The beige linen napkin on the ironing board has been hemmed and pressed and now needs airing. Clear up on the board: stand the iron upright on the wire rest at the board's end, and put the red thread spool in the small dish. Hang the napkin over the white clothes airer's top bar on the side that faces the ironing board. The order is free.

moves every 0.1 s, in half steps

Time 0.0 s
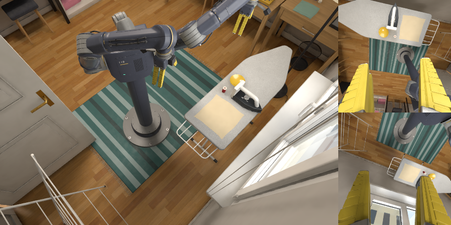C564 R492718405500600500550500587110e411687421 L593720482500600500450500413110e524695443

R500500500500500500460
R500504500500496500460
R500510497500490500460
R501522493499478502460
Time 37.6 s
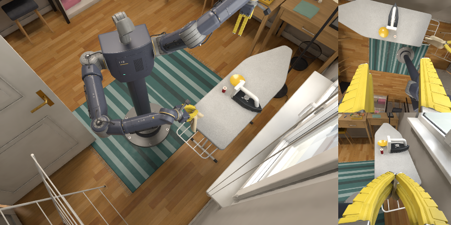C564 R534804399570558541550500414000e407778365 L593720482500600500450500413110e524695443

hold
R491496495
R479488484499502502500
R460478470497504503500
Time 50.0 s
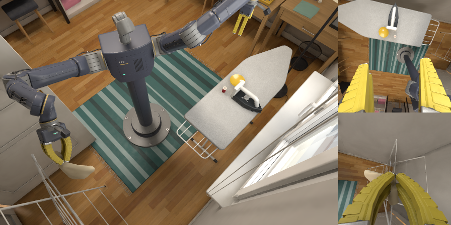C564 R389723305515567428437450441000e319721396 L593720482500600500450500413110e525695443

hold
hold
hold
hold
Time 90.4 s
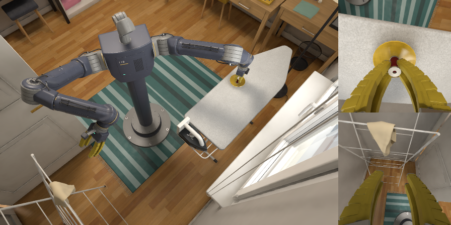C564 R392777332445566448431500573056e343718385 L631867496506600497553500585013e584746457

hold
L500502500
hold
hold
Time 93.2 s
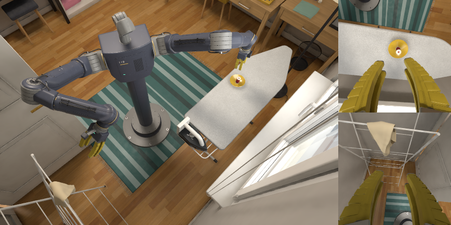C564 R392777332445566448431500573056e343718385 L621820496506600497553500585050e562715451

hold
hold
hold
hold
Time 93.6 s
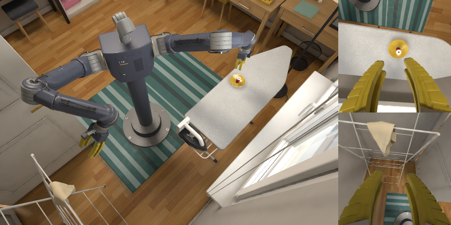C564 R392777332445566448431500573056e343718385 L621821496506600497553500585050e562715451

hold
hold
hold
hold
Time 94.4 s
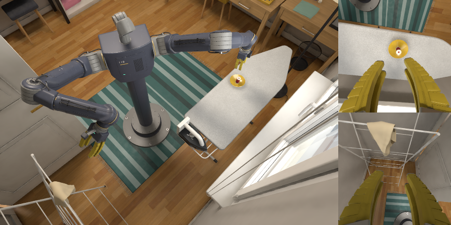C564 R392777332445566448431500573056e343718385 L621821496506600497553500585050e562715451

hold
hold
hold
hold
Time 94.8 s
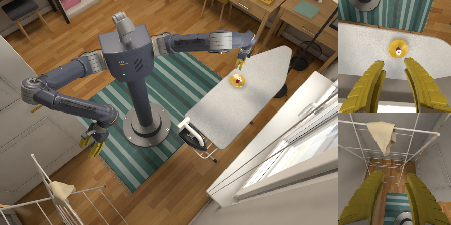C564 R392777332445566448431500573056e343718385 L621821496506600497553500585050e562715451

done
